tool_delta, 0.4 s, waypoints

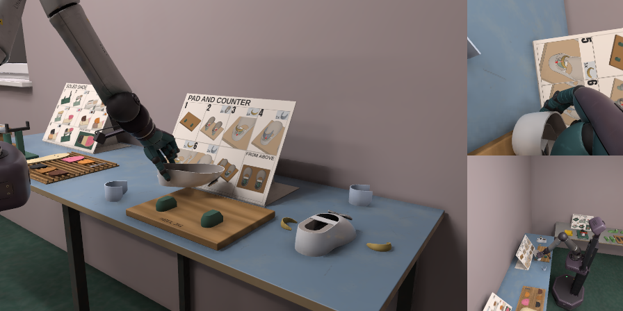R -177 305 1019, 47 88 -6, 2 6 100, 62, tips 15 6 125, 23 83 126, 6 84 125, -10 40 59, -21 40 54. Base. Camera 1160, 0 24 97, 100 0 0

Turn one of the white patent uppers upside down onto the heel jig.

R497497495498500496485t500511500i499494500m500494499r499502497l500501498 B500500500
